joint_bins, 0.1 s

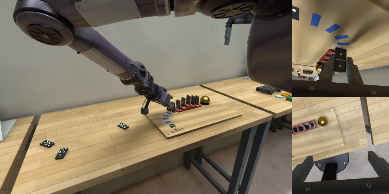R joints 133 34 -117 100 -83 33 149, 481 -174 337, 0 0 -100, 0 -100 0, 110. L joints 76 67 -115 110 -11 1 65, 482 156 62, 40 -62 -68, 84 55 0, 24. Torso joints 759. Base. Camera -148 397 379, 91 -20 -38, -22 -98 -2

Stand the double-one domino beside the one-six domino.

128 128 128 128 128 128 128 255 127 127 128 127 129 128 128 49 128 128 128 128
